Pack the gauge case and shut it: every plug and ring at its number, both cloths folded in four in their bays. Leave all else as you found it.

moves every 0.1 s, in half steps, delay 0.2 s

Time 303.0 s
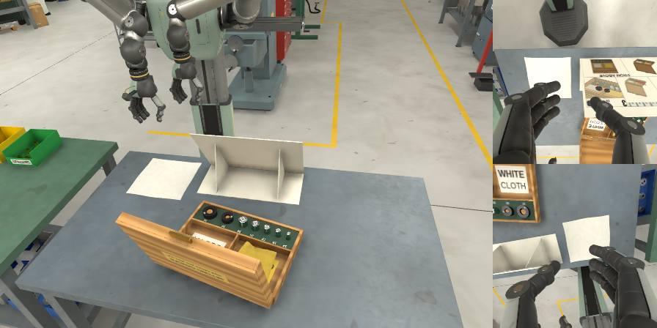C537 R402640511500600500405500531044t500468645i523531647m500530647r477531647e356542567 L432641545500600500595500469046t500533645i523469646m500469646r477469646e501544554

B495455514
B495463512
B496474508
B498485505
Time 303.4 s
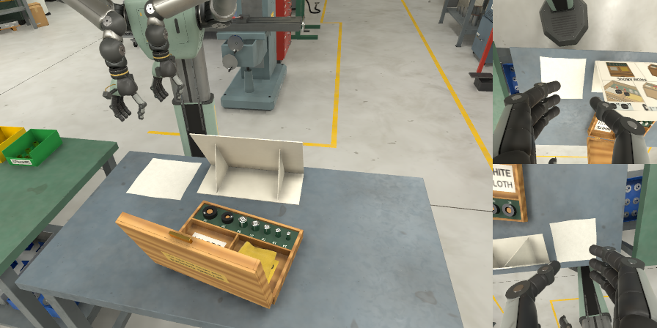C537 R385640515500600500404500526044t500468645i523531647m500530647r477531647e337542569 L413640551500600500597500474046t500533645i523469646m500469646r477469646e483544563

hold
hold
hold
hold
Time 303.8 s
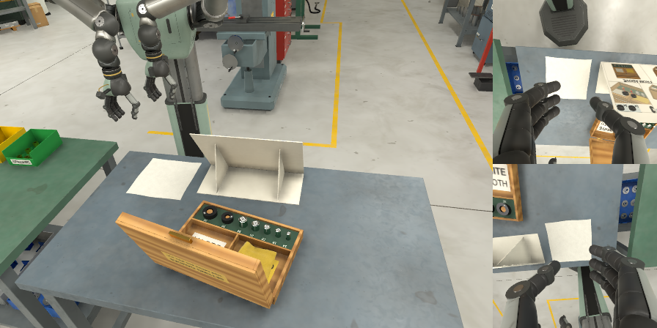C537 R380640516500600500403500525044t500468645i523531647m500530647r477531647e331542569 L408641553500600500597500476046t500533645i523469646m500469646r477469646e477544566

hold
hold
hold
hold
